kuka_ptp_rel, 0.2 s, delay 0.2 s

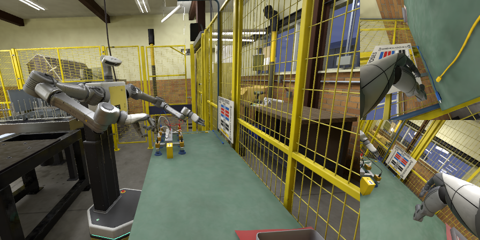R joints 45 104 -76 103 20 30 64, 581 -471 1112, 36 31 -88, 67 57 48, 12, tips 16 30 123, 18 71 124, 7 47 81, -11 43 72. L joints 29 64 -52 90 12 -9 -7, 740 413 926, 76 30 -57, -38 92 -3, 12, tips 16 -31 122, 18 -71 123, 6 -47 80, -11 -43 71. Torso joints 790. Base. Camera 944 -1265 1369, -25 94 -22, 97 24 -4

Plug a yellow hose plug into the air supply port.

R: PTP_REL {A1 -0.04, A2 0.08, A3 0.01, A4 0.08, A5 0.10, A6 0.01, A7 -0.11}
R: GRIP(12.6)
L: PTP_REL {A1 3.32, A2 -1.78, A3 -6.16, A4 -8.10, A5 1.87, A6 9.71, A7 -1.96}
L: GRIP(12.1)
